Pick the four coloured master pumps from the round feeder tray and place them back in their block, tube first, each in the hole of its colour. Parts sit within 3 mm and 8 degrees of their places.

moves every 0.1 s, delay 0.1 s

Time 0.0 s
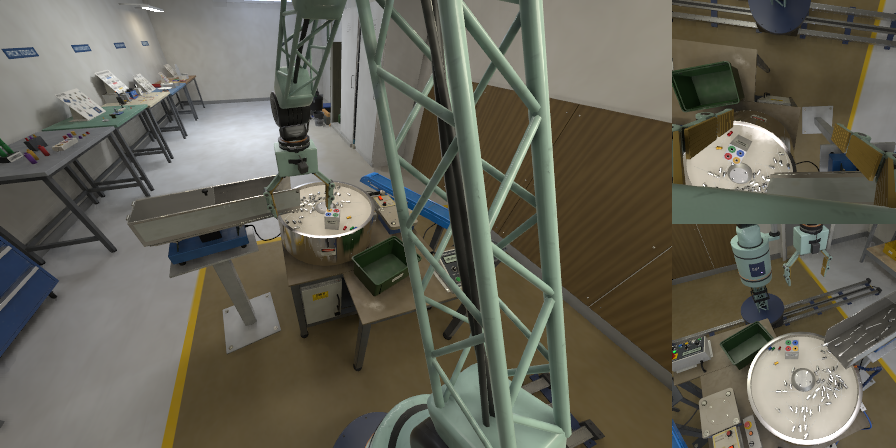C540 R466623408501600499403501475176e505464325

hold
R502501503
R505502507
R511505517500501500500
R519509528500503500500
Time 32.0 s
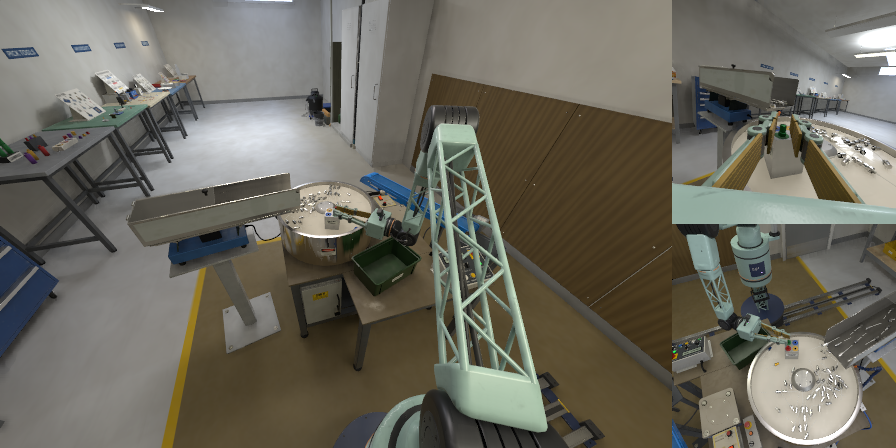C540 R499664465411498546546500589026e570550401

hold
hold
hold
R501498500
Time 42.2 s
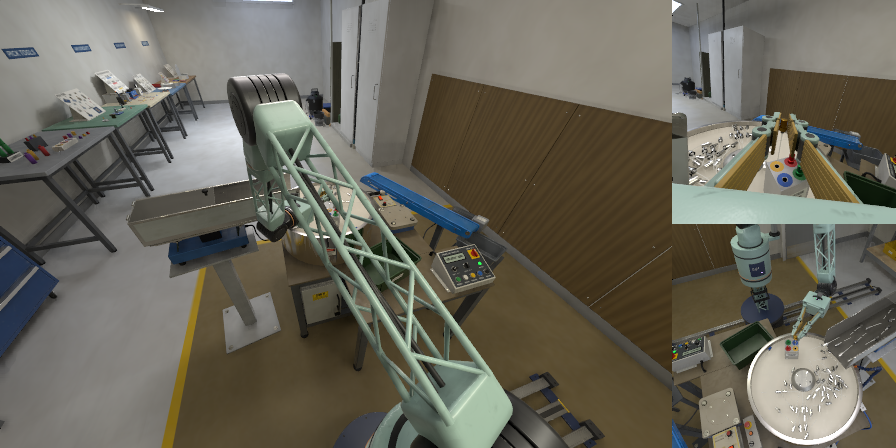C540 R485645474559506580581500441015e460530370

R500528500
R499534500
R499535500
R500530500
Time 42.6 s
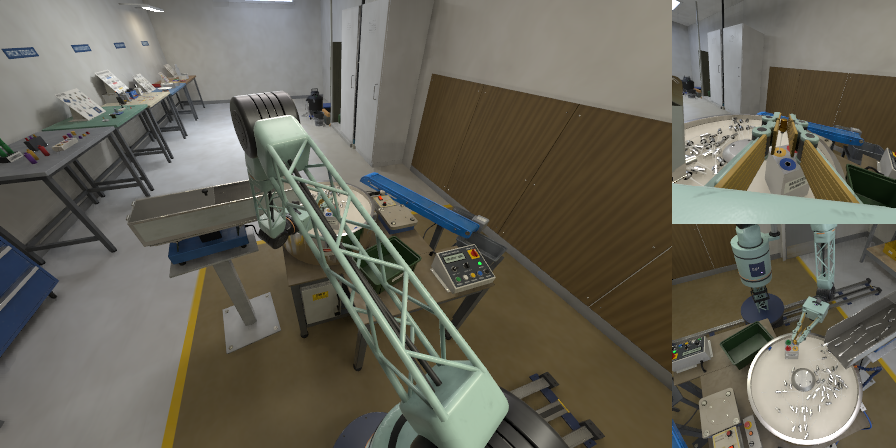C540 R485656474559506580580500441015e457540373

R500523500
R500513500
R500507500
R501503500
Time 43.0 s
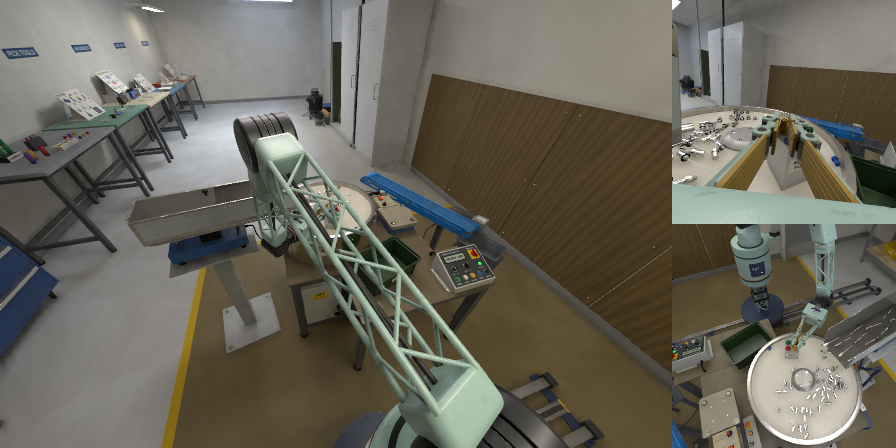C540 R485666474559506580581500441015e455549376

hold
hold
hold
R500500500500500500514
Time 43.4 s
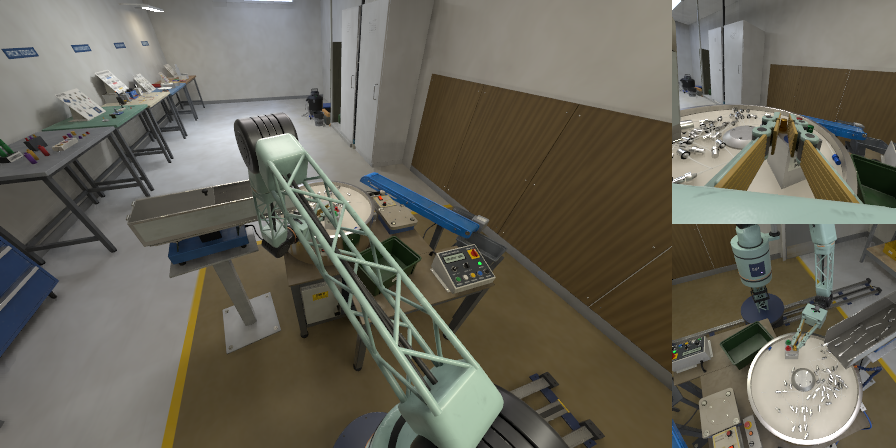C540 R485667474559506581581500441015e455549376

R500500500500500500511
hold
hold
hold
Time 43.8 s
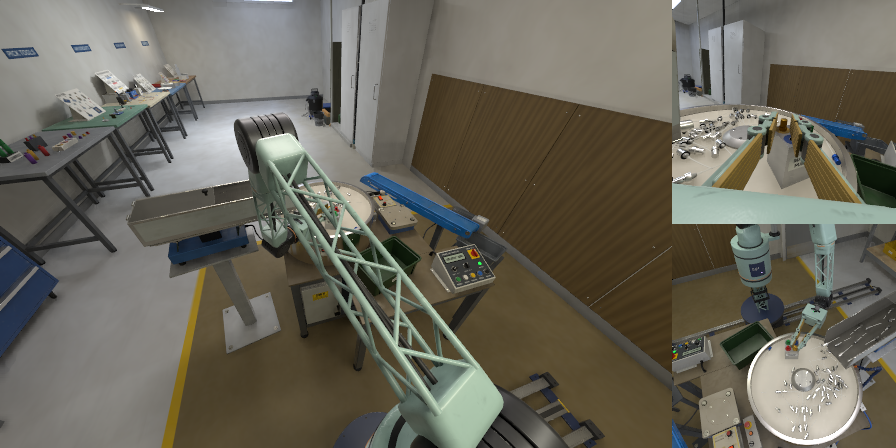C540 R485667474559506581581500441026e455549376

hold
hold
hold
hold
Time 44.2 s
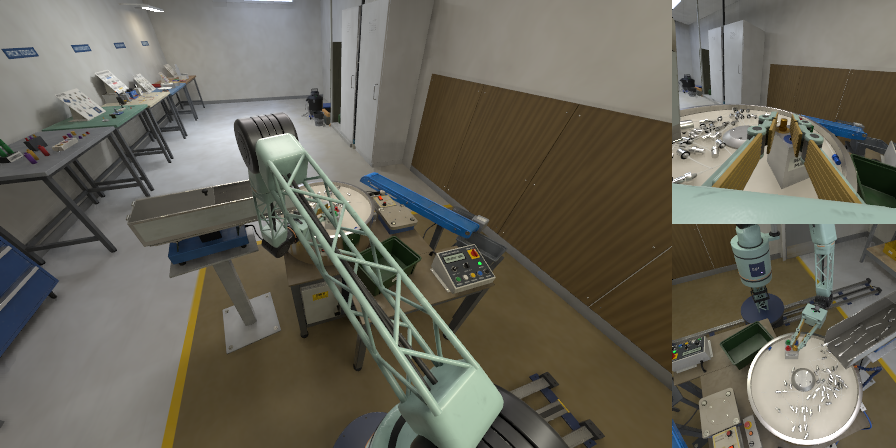C540 R485667474559506581581500441026e455549376

hold
hold
hold
hold
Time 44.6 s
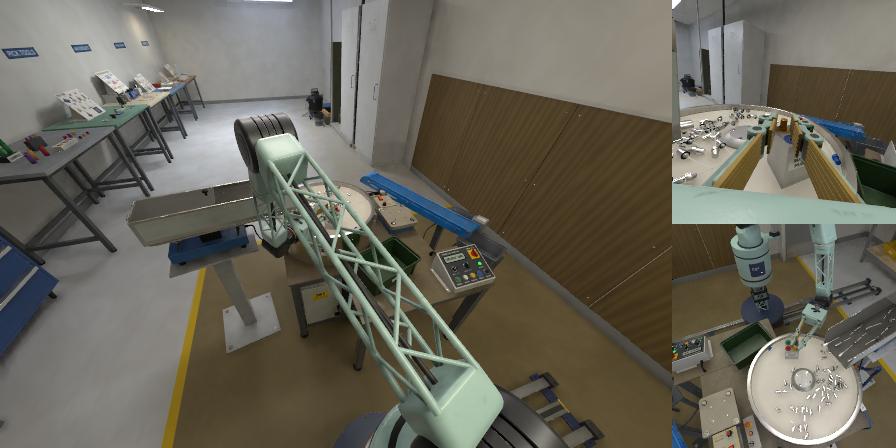C540 R485667474559506581581500441026e455549376

hold
hold
R499497499
R497494497
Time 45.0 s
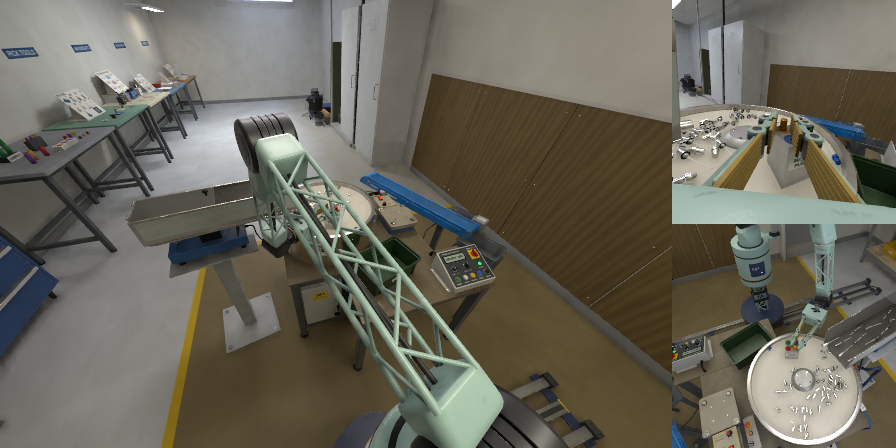C540 R485667474559506581581500441026e455549376

R495487493499501501500
R493481489498503504500
R495475482496507510500
R501474477494512516505
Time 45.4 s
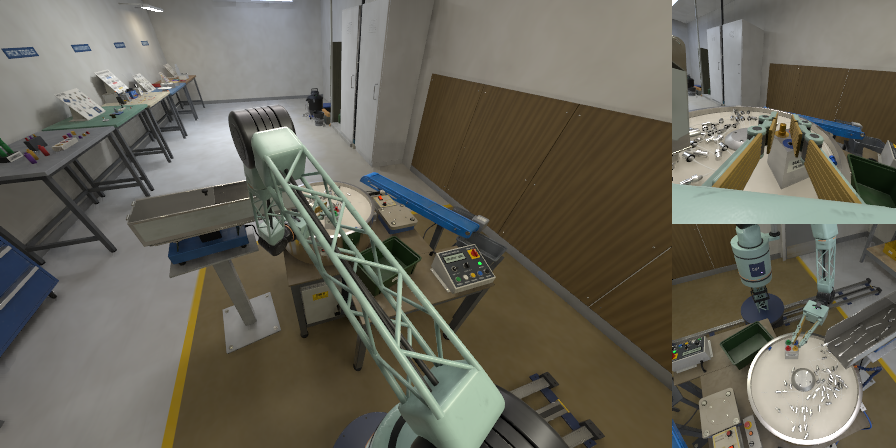C540 R483662471560508580580501440026e454543373

R513480475491519523500
R525489477489524528500
R533498484490527532500
R536504491491528533500
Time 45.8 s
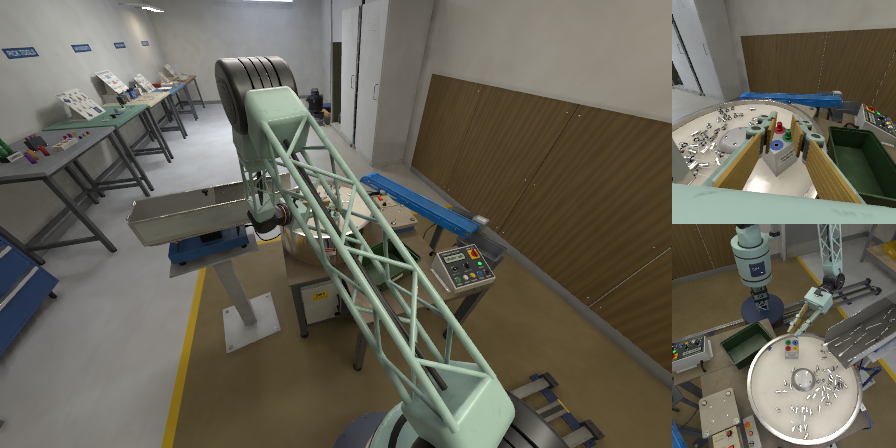C540 R489654461570535563561516423031e461520364

R537508498492529534500
R537510501494530534500
R536514505497529534500
R533520508498529534500
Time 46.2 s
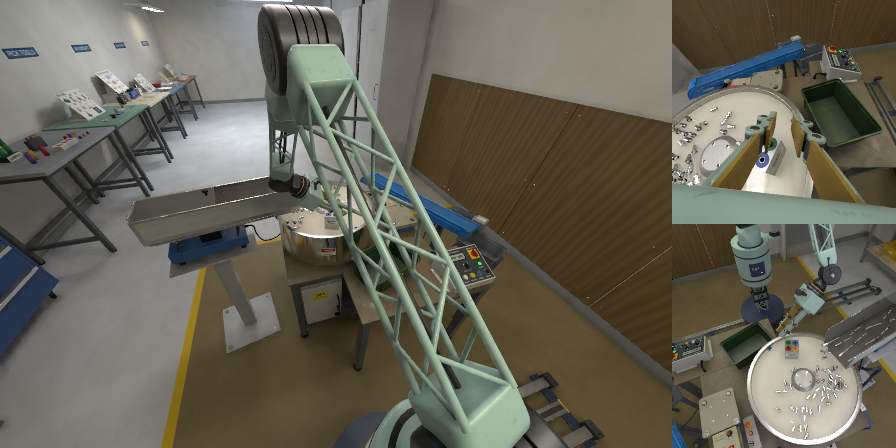C540 R504657459564571530514527405031e483506366

R528525509500528534500
R522528509503527533500
R514529506504525530500
R507527504504521526500
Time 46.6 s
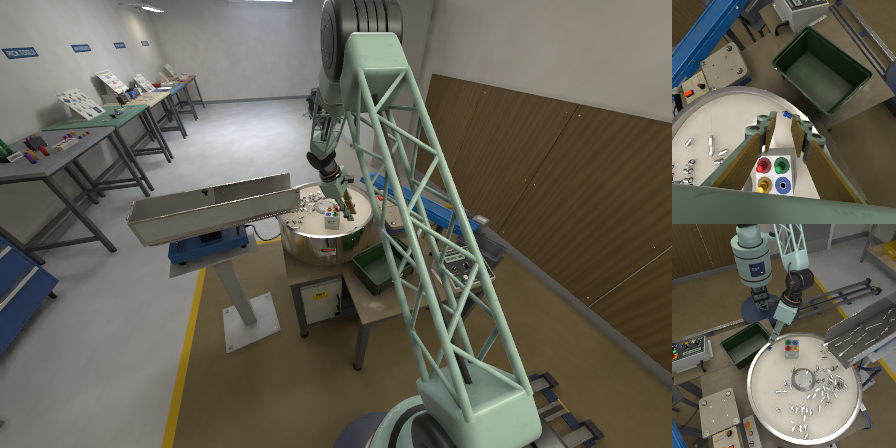C540 R515668461534593511463524410031e508503373

R503519502504513518500
R502510501503507511500
R501504499501503506500
R501503500500501503500
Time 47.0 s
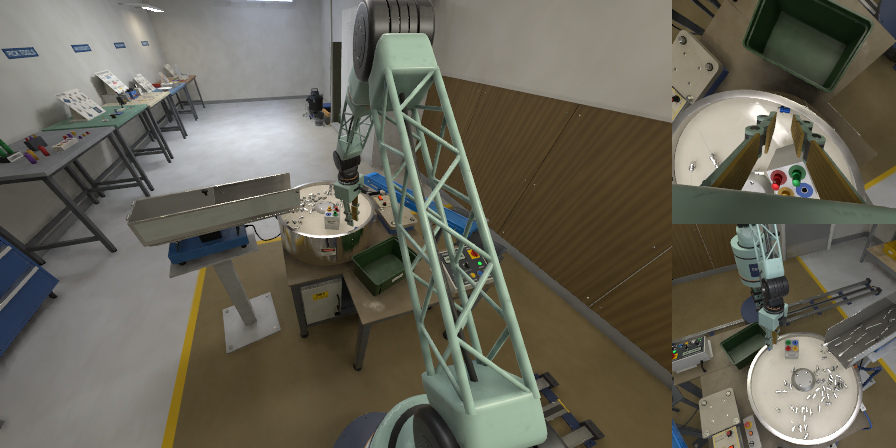C540 R517676462512599511439516422031e520503376

R500502500
hold
hold
hold
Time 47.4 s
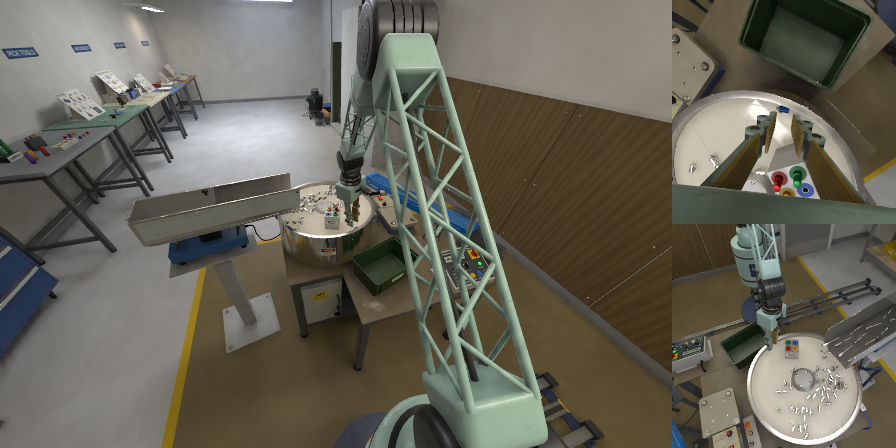C540 R517677462510599511438514423031e521503376

R502501502497500502500
R502503504495501504500
R503506505493501506500
R503508505493500506500
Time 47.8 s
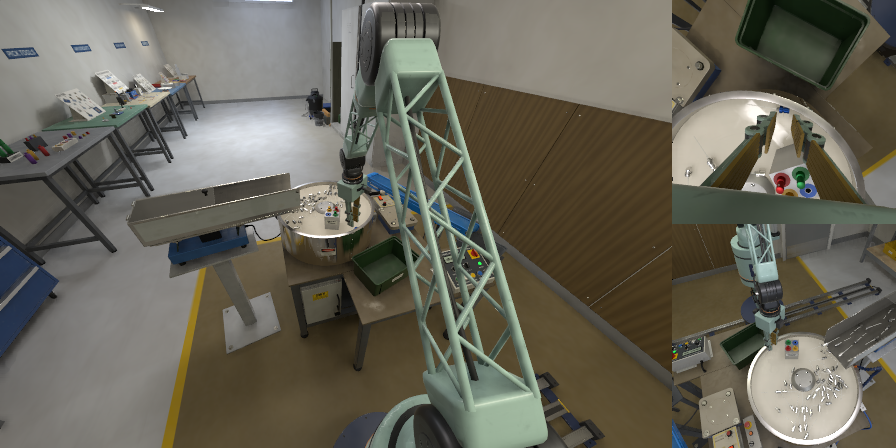C540 R517678463506600506437509423031e523505378

R502510503495500504500
R500511501498500503500
R500508499
R501507499
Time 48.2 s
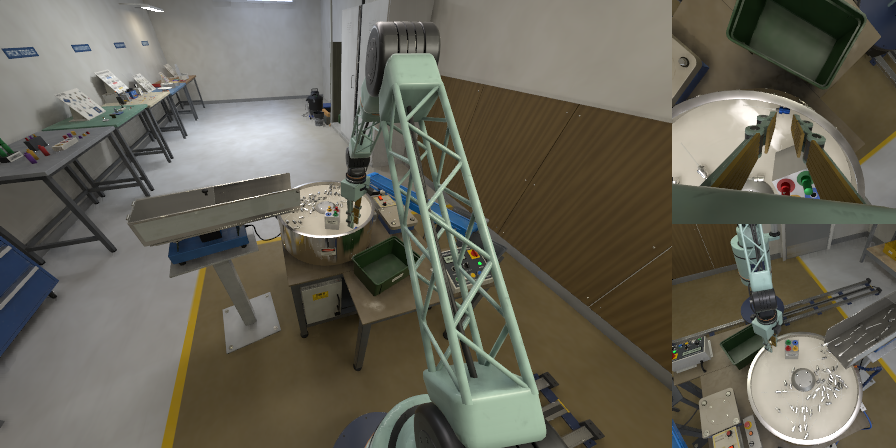C540 R518681464501600500437500422031e527511383

R500506500
R500505500
R500505500
R500505500
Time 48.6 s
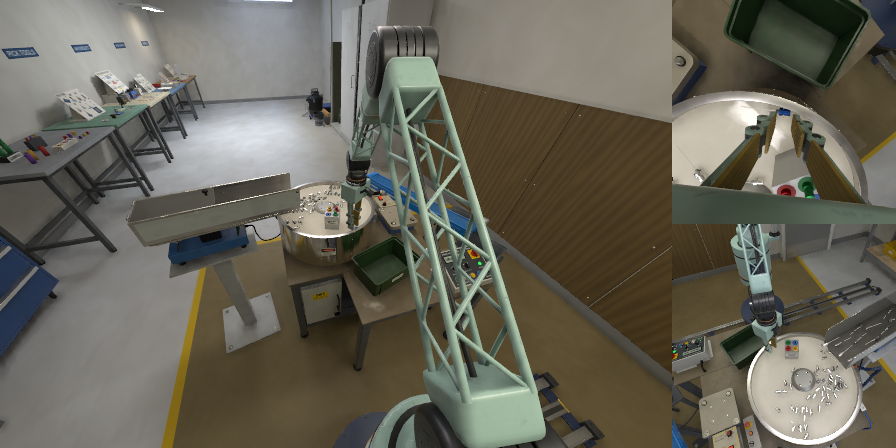C540 R518684464501600500437500422031e527512384

hold
hold
R500501500500500500488
hold
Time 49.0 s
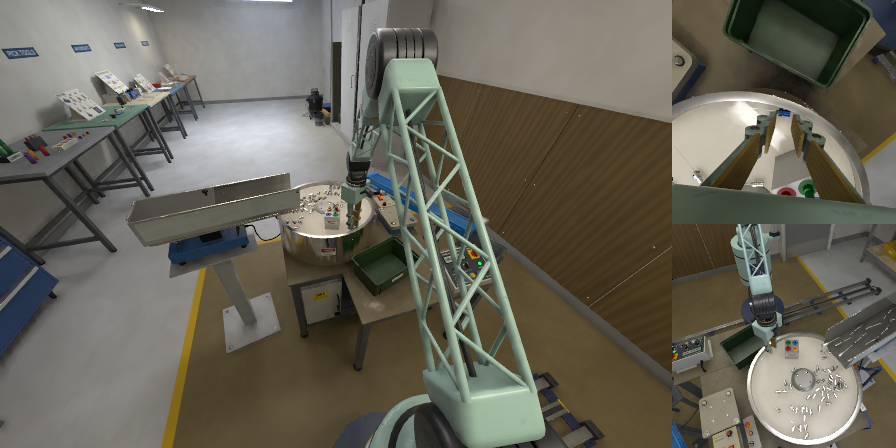C540 R518685464501600500437501422031e527513384

hold
hold
hold
hold
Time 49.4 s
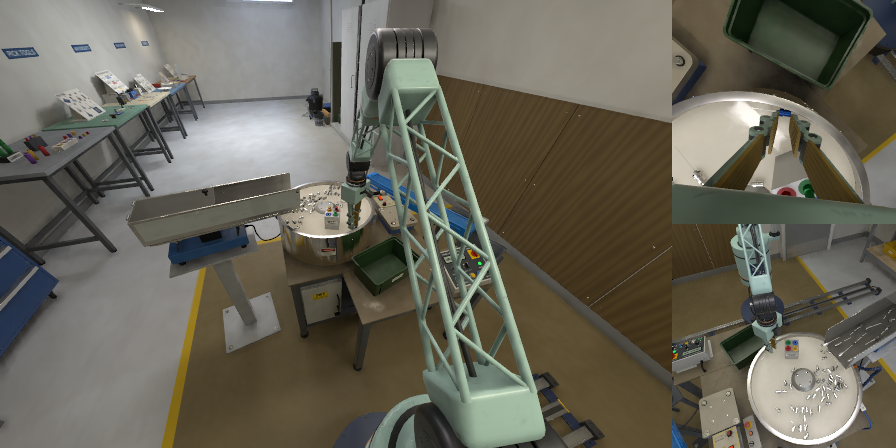C540 R518685464501600500437501422022e527513384

hold
hold
R500497500
R500492501
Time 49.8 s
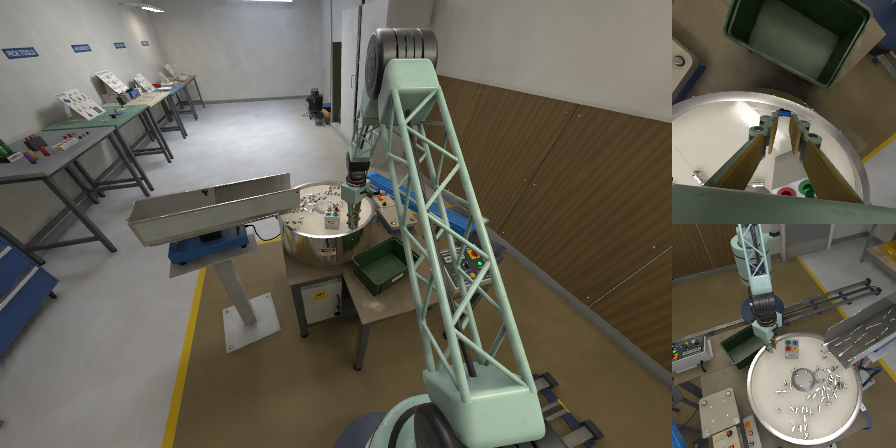C540 R518685464501600500437501422022e527513384

R500485505
R498483511
R494488521
R492498528
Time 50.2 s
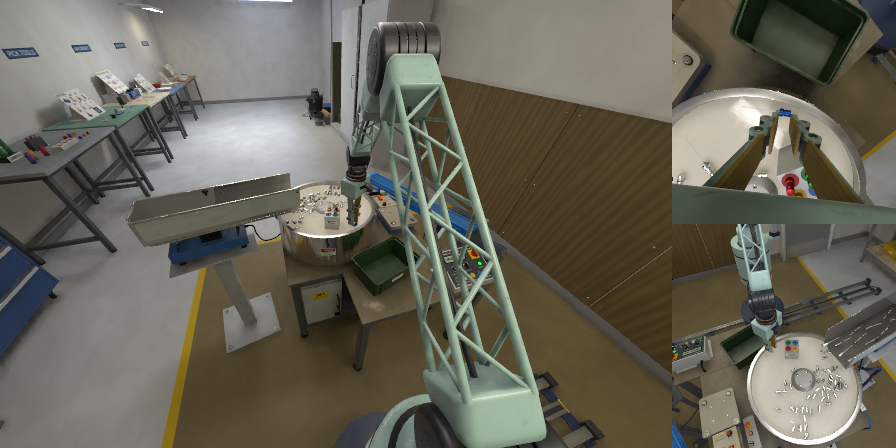C540 R518679468500600500437501422022e527511383

R493510525
R495517516
R497516508
R499511502
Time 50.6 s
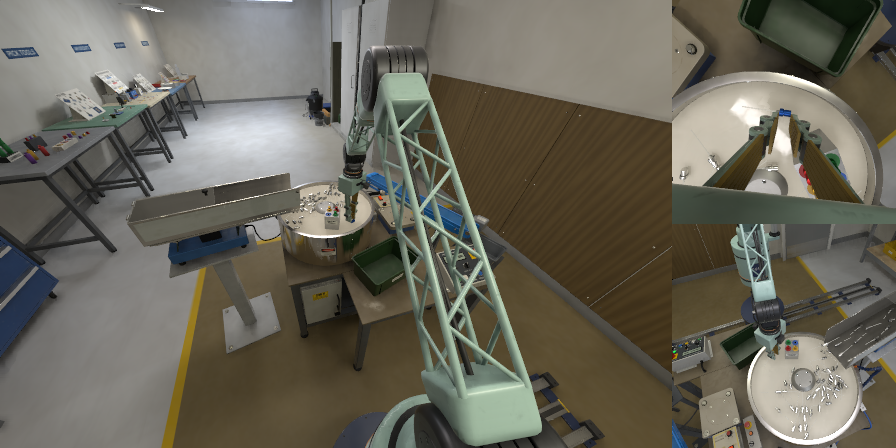C540 R515683476501600499437499422022e525520388

R500505500
R500503500500500500514
R500501500500500500509
hold
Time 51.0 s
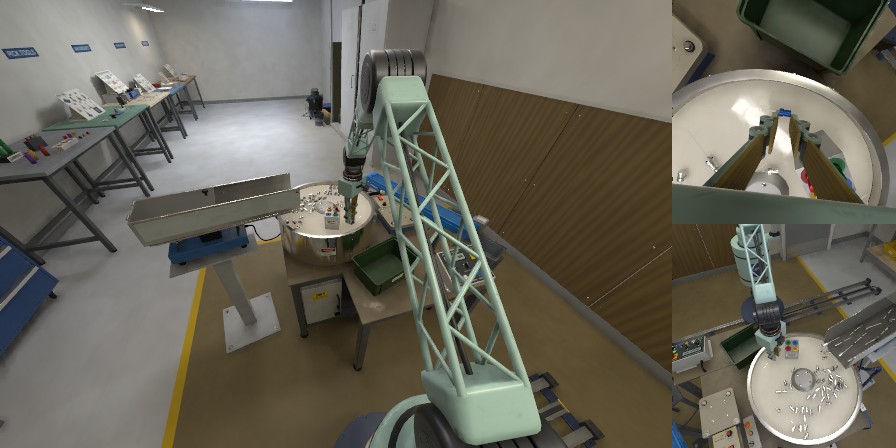C540 R515685477501600500437500422022e525521389

hold
hold
hold
hold
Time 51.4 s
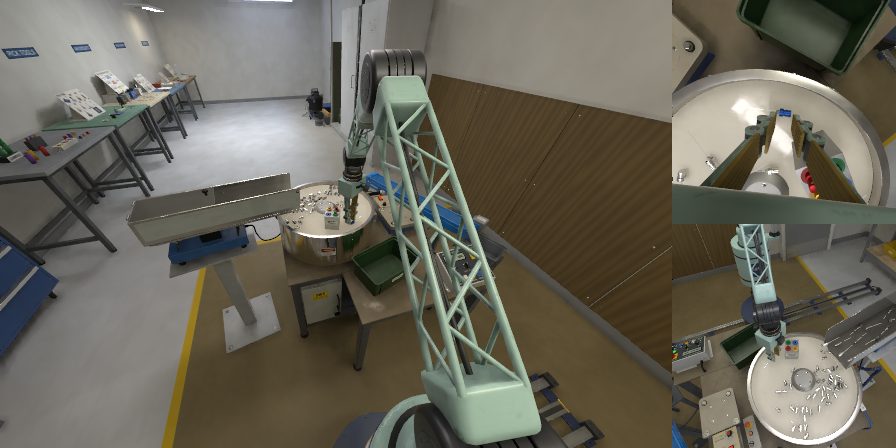C540 R515685476501600500437500422031e525521389

hold
hold
hold
hold
